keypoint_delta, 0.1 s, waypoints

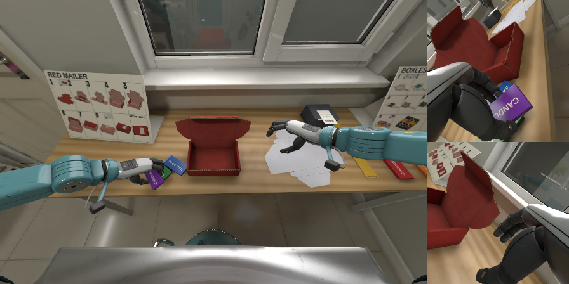R 229 416 299, -34 93 17, -55 -34 77, 60, tips 15 9 124, 21 84 125, 4 84 125. L -217 492 199, 11 99 8, -80 14 -58, 40, tips 16 -18 124, 21 -73 125, 4 -73 125. Base. Head 0 54. Camera 1306, 0 81 58, 100 0 0

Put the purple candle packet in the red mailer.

R500499499502502497496499504t500500500i500500500m500500500 L525469521508498499472506497t500487498i500509498m500505499 B500500500 E503500
